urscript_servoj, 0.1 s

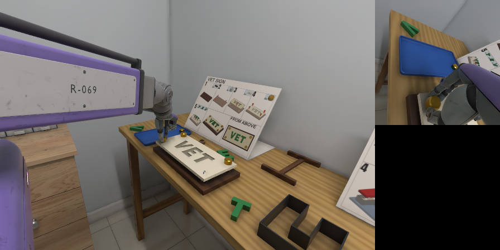R joints -33 78 50 12 -43 -20, 549 372 68, -1 0 -100, 69 72 -1, 18, tips 15 31 122, 24 63 123, 7 64 123, -8 28 65, -17 31 57. Torso joints 701. Base. Camera 186 -230 391, 59 73 -36, 78 -62 2
servoj([-0.5717, 1.3599, 0.050, 0.2150, -0.7496, -0.3483])
rq_move(206)
set_thumb([0.015, 0.031, 0.122])
set_index([0.024, 0.063, 0.123])
set_middle([0.007, 0.064, 0.123])
set_ring([-0.008, 0.028, 0.065])
set_little([-0.017, 0.031, 0.057])
set_torso([0.701])
set_base([0.000, 0.000, 0.0000])

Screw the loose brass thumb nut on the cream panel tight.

servoj([-0.6724, 1.3563, 0.043, -0.2763, -0.7551, 0.4561])
rq_move(246)
set_thumb([0.016, 0.047, 0.116])
set_index([0.023, 0.055, 0.121])
set_middle([0.006, 0.055, 0.120])
set_ring([-0.008, 0.029, 0.063])
set_little([-0.017, 0.031, 0.058])
set_base([0.000, 0.000, -0.0002])
